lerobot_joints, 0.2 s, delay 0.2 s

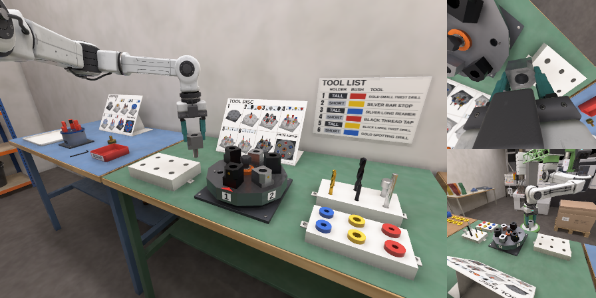R joints -5 85 98 100 -83 -84 80, 643 -323 199, 0 1 -100, -9 100 1, 52. Torso joints 554. Base. Camera -59 -325 415, 92 -13 -36, -16 -99 -4
{"j1.pos": -5.4, "j2.pos": 84.6, "j3.pos": 97.7, "j4.pos": 100.1, "j5.pos": -83.4, "j6.pos": -83.8, "j7.pos": 79.5, "grip.pos": 55, "t1.pos": 553.9, "forward.pos": 0.0, "left.pos": 0.0, "turn_left.pos": 0.0}

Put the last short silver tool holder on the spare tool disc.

{"j1.pos": 6.8, "j2.pos": 82.7, "j3.pos": 98.2, "j4.pos": 94.1, "j5.pos": -81.9, "j6.pos": -82.6, "j7.pos": 86.4, "grip.pos": 45, "t1.pos": 554.3, "forward.pos": 0.0, "left.pos": 0.0, "turn_left.pos": 0.0}
